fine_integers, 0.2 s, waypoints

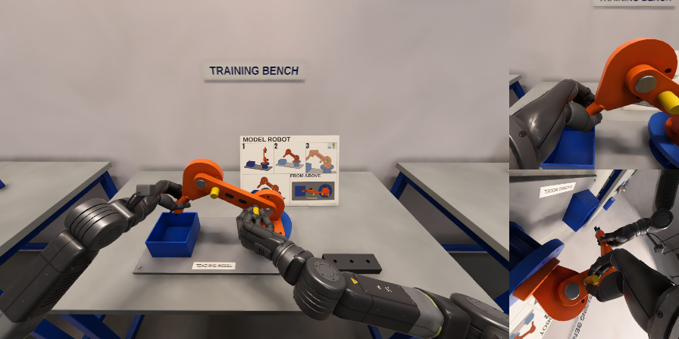R 471 -4 1002, 100 2 0, -2 100 -8, 12, tips 15 33 124, 24 60 125, 6 60 126, -10 43 56, -22 42 51. L 527 201 994, 40 -55 -73, -91 -31 -26, 13, tips 16 -35 123, 22 -61 125, 5 -65 124, -12 -72 121, -29 -66 109. Base. Head 0 29. Camera 119 0 1368, 84 0 -54, 0 -100 0
47079,-405,100160,-784,15683,-546,1226,1469,3280,12415,2366,6049,12508,558,5963,12552,-982,4303,5617,-2174,4168,5077,52742,20076,99418,21564,-17099,10446,1285,1588,-3493,12336,2164,-6073,12456,479,-6482,12436,-1158,-7168,12128,-2885,-6563,10895,0,0,0,-17,5002

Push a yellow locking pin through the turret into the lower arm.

47276,-383,100227,-768,15809,-488,0,1589,4287,12108,2234,5498,12339,560,5441,12330,-993,4326,5610,-2139,4168,5068,52753,20246,99420,21536,-16836,10489,0,1953,-6681,10740,2018,-4348,11781,376,-5926,12292,-1324,-6803,12005,-2385,-6338,10823,30,-2,-1,-17,5079
